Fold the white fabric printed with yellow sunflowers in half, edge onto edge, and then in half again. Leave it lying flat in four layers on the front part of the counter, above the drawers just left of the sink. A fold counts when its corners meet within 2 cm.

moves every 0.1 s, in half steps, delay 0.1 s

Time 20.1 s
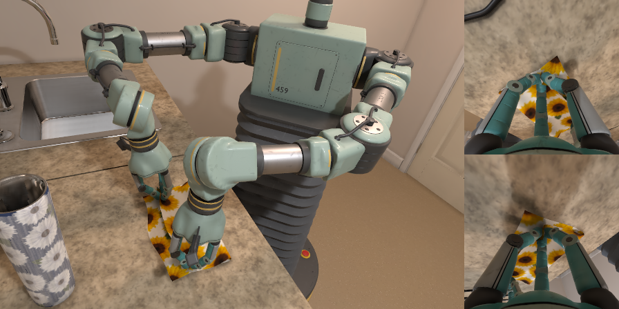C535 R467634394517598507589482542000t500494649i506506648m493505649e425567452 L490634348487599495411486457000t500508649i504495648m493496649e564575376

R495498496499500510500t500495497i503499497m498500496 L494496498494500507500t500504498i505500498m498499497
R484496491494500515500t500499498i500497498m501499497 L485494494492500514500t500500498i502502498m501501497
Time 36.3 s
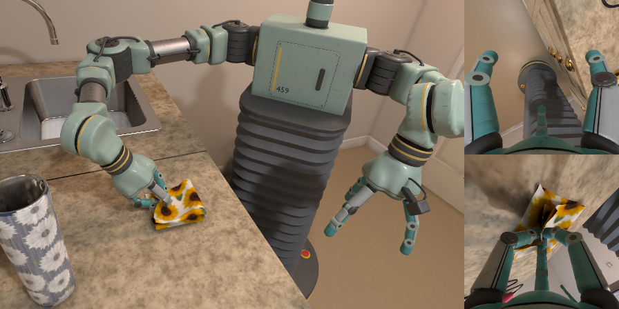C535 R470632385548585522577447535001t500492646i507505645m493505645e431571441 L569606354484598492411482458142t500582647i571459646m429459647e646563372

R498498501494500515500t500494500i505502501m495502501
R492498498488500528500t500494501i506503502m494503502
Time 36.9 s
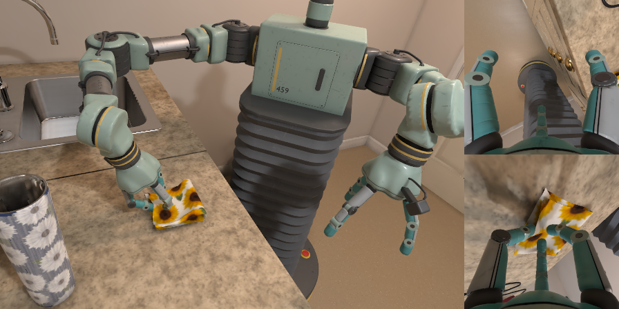C535 R468632384533593515585464539023t500480647i517510647m483510646e430568443 L569606354484598492411482458142t500582647i571459646m429459647e646563372

R468498487478500548500t500489500i510506500m490506500
R461496483478500546500t500497500i503502500m497502500
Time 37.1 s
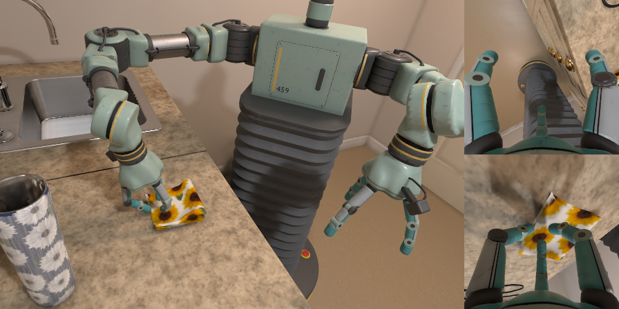C535 R465633383518598508589481541031t500476647i520512647m480512646e429565444 L569606354484598492411482458142t500582647i571459646m429459647e646563372

R454492480480500540500t500490500i509505500m491505500
R450490477485500531500t500485500i514508500m486508500
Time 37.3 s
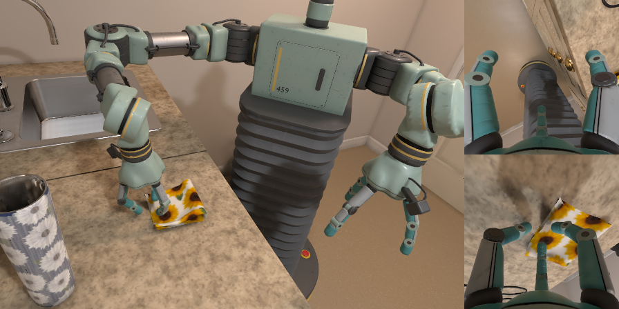C535 R462633382508600504591491541040t500472647i524514647m476514647e429564444 L569606354484598492411482458142t500582647i571459646m429459647e646563372

R452482478490500520500t500477500i520512500m480511500
R456470481m484509500
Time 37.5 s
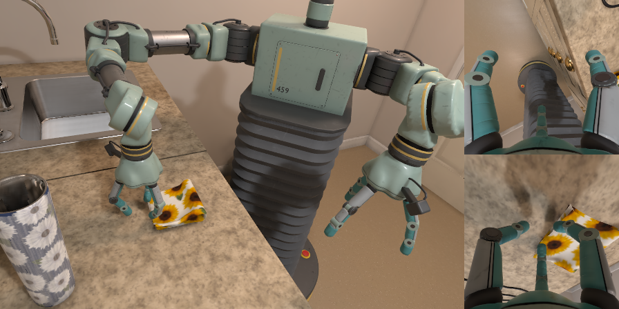C535 R458632380498600499591502541051t500465647i529517647m471517647e429562444 L569606354484598492411482458142t500582647i571459646m429459647e646563372

R470448487
R485426496t500499500i502501500m497501500
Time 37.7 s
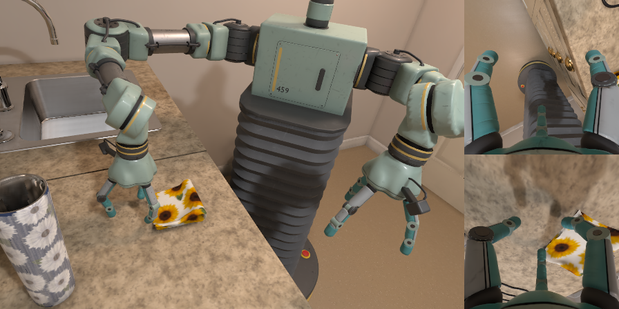C535 R454631378494600497591507541079t500451647i541524647m459524647e430561443 L569606354484598492411482458142t500582647i571459646m429459647e646563372

R508400507t500493500i507504500m493504500
R528380517t500485500i514508500m486508500
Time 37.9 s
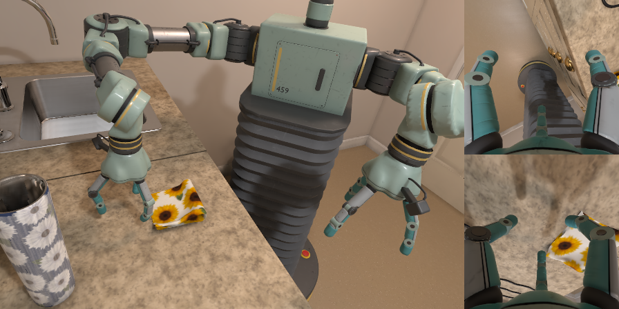C535 R452626377494600497591507541086t500449647i544526647m456525647e430558444 L569606354484598492411483458142t500582647i571459646m429459647e646563372

R554374528t500478500i521512500m480512500
R571380535t500477500i521512500m478513500
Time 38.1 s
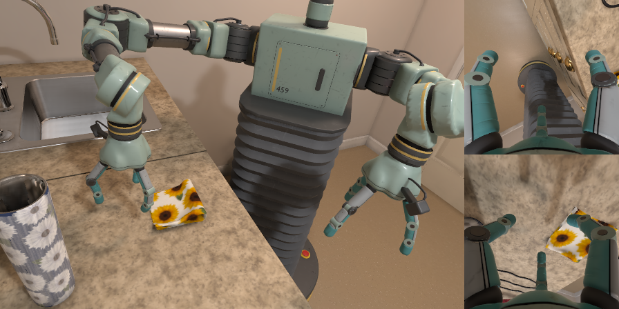C535 R453618377494600497591507541098t500442647i549529647m451528647e430553445 L569606354484598492411483458142t500582647i571459646m429459647e646563372

R569406535i515508499m485509499
R554432528
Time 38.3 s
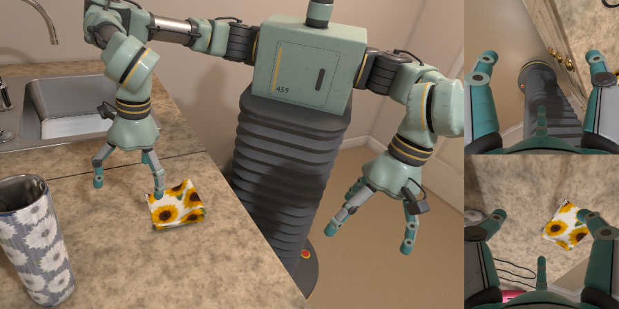C535 R460606380494600496591507541138t500423647i567539647m433539647e431545445 L569606354484598492411482458142t500582647i571459646m429459647e646563372

R534462518t500496499
R516480511t500498500
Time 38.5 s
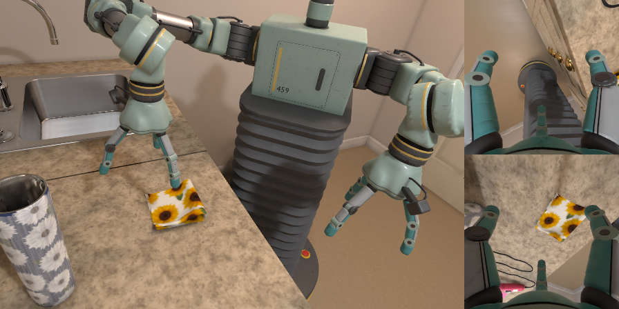C535 R464601382493600496591507541142t500419647i570540647m430541647e432544445 L569606354484598492411482457142t500582647i571459646m429459647e646563372

Rt500499500
hold
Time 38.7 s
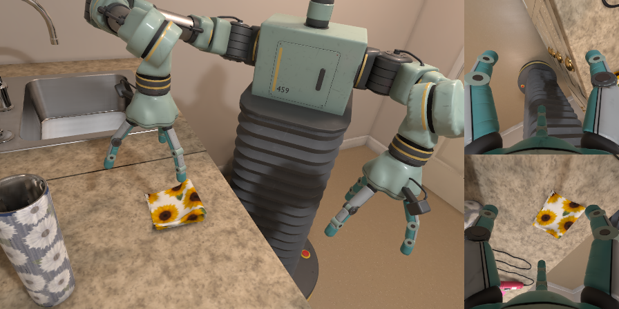C535 R466599383494600497591507541142t500417647i571541647m429541646e432543445 L569606354484598492411482458142t500582647i571459646m429459647e646563372

hold
R501498502
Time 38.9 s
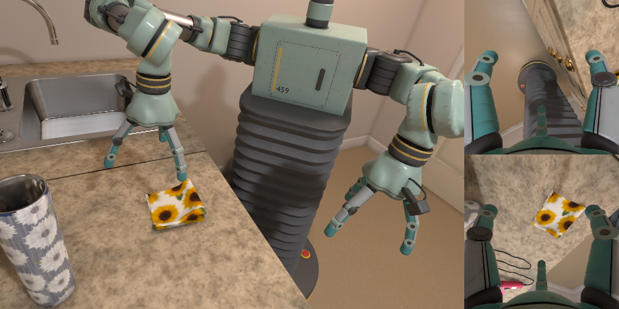C535 R465599383494600497591507541142t500418647i571541647m429541646e432543445 L569606354484598492411482458142t500582647i571459646m429459647e646563372

hold
hold
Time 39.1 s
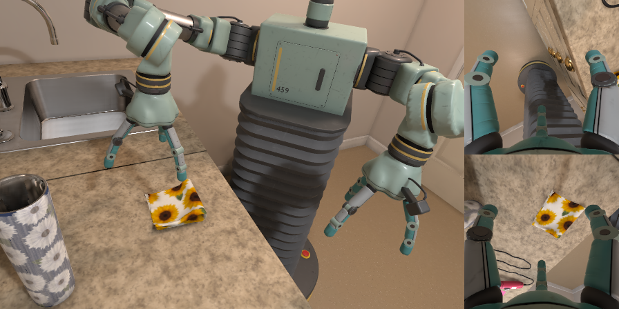C535 R465599383494600497591507541142t500418647i571541647m429541646e432543445 L569606354484598492411482458142t500582647i571459646m429459647e646563372

hold
hold
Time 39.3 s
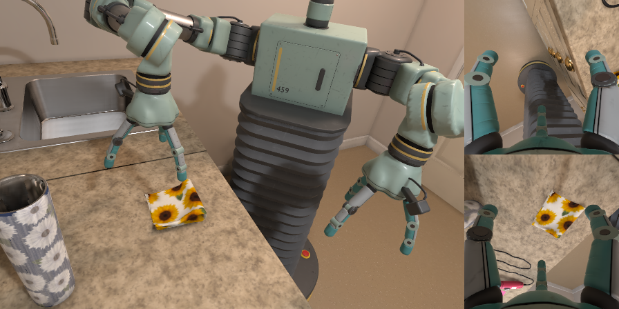C535 R466599383494600497591507541142t500418647i571541647m429541646e432543445 L569606354484598492411482458142t500582647i571459646m429459647e646563372

hold
hold
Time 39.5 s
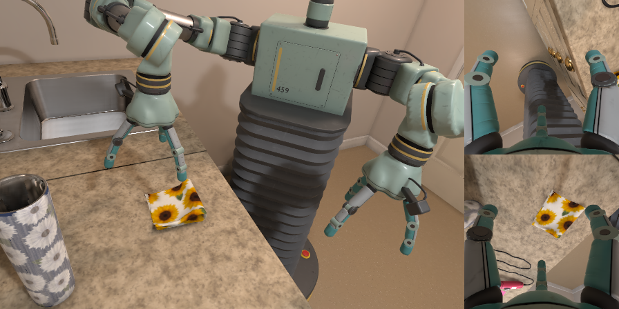C535 R466599383494600497591507541142t500418647i571541647m429541646e432543445 L569606354484598492411482458142t500582647i571459646m429459647e646563372

hold
hold
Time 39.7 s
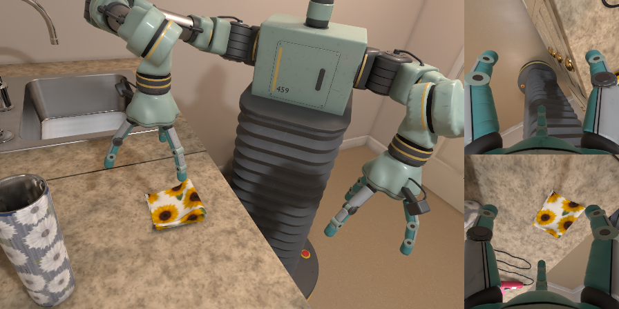C535 R466599383494600497591507541142t500418647i571541647m429541646e432543445 L569606354484598492411482458142t500582647i571459646m429459647e646563372

hold
hold
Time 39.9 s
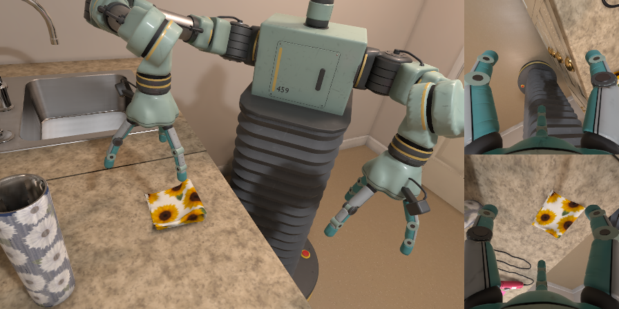C535 R466599383494600497591507541142t500418647i571541647m429541646e432543445 L569606354484598492411482458142t500582647i571459646m429459647e646563372

hold
hold
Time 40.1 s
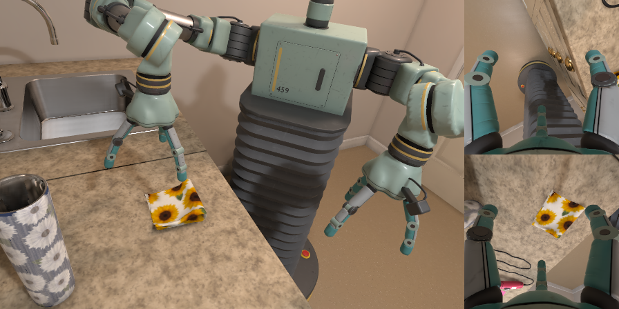C535 R466599383494600497591507541142t500418647i571541647m429541646e432543445 L569606354484598492411482457142t500582647i571459646m429459647e646563372

done
